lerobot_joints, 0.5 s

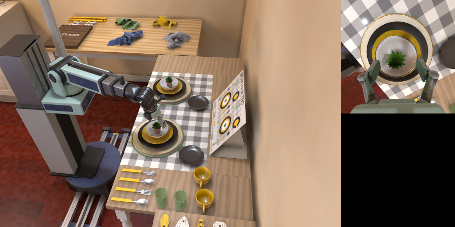R joints 24 93 46 47 14 -91 -82, 586 -172 119, 13 21 -97, 86 -51 0, 83. Torso joints 599. Camera 855 -1214 1181, -13 72 -68, 99 14 -4
{"j1.pos": 23.6, "j2.pos": 93.1, "j3.pos": 46.1, "j4.pos": 46.6, "j5.pos": 14.5, "j6.pos": -90.9, "j7.pos": -82.2, "grip.pos": 87, "t1.pos": 599.3}

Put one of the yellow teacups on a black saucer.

{"j1.pos": 25.7, "j2.pos": 95.4, "j3.pos": 105.2, "j4.pos": 105.6, "j5.pos": 9.5, "j6.pos": -94.6, "j7.pos": -83.9, "grip.pos": 100, "t1.pos": 599.3}
